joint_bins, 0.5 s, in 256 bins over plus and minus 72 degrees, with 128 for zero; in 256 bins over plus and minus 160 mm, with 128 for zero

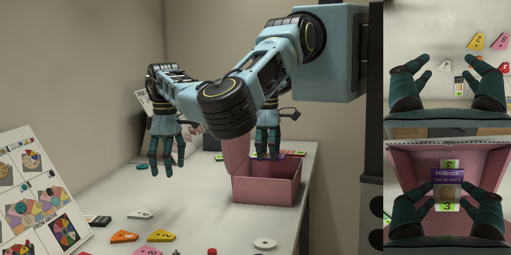R joints 57 14 -92 127 58 -101 6, 219 16 913, 0 -1 -100, -24 97 -1, 49, tips 19 -32 131, 19 33 131, -19 33 131, -19 -33 131. L joints -4 66 -3 129 66 -99 -38, 350 327 941, 0 0 -100, -25 97 0, 63, tips 19 40 131, 19 -40 131, -19 -40 131, -19 40 131. Torso joints 752. Base. Camera -316 1237 1263, 53 -82 -20, -84 -54 -4

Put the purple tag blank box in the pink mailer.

128 127 128 127 128 128 128 79 128 128 128 128 128 128 128 128 128 128 128 128 128 128 128 128 128 128 128 146 128 128 128 128 128 128 128 128 128 128 128 128 128 128 128 128
